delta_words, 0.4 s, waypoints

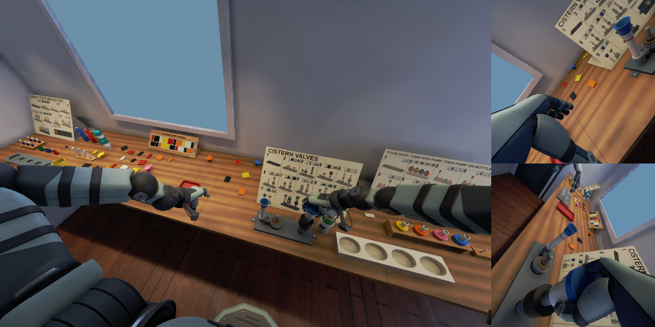R 251 570 322, 0 100 0, -75 0 66, 29, tips 12 18 104, 18 61 105, 3 59 105, -10 55 102. L -176 559 345, 0 100 0, -36 0 -93, 81, tips 13 10 103, 18 -89 104, 3 -89 105, -11 -90 102. Base. Head 16 44. Camera 751, 0 70 72, 100 0 0

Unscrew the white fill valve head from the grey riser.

R right 0 ccw 50 close 15t501510498i500493498m500497499r500500500 L left 1 away 1 B500500500
